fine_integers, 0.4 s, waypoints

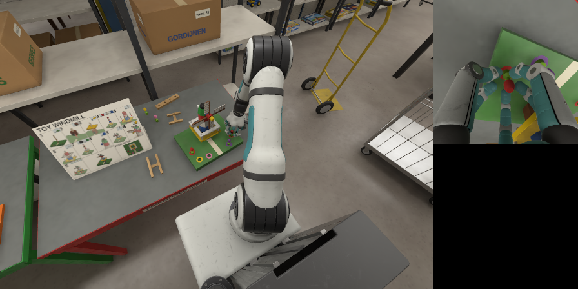R 524 -222 68, 3 11 -99, 42 90 12, 30, tips 0 -23 147, 21 -7 146, 14 19 147, -14 19 147, -22 -7 147. Base. Camera 5 153 888, 49 -25 -83, -46 -89 0
52402,-22152,6825,6772,30559,1861,3040,0,-2327,14688,2134,-671,14636,1388,1864,14669,-1376,1855,14675,-2221,-722,14653,0,0,0

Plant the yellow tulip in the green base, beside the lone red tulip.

52383,-22642,9325,6741,30204,2977,3037,0,-2383,14688,2122,-675,14595,1338,1882,14705,-1417,1870,14678,-2260,-736,14655,22,-3,0
